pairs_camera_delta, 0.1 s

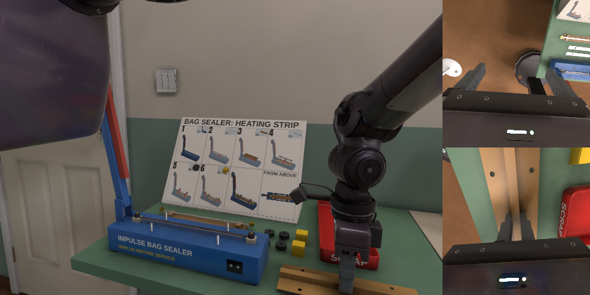R 216 231 485, 1 98 18, 35 -17 92, 13. L -386 -153 788, 0 98 18, 94 6 -33, 110. Base. Camera 341, 0 -98 -18

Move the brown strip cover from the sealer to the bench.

R: position x=+0 y=+2 z=+0 rotation rx=+0.1 ry=+0.1 rz=+0.0 grip=-4 | L: position x=+0 y=+0 z=+0 rotation rx=+0.0 ry=+0.0 rz=-0.1 | base forward=+0 left=+0 turn_left=+0.0
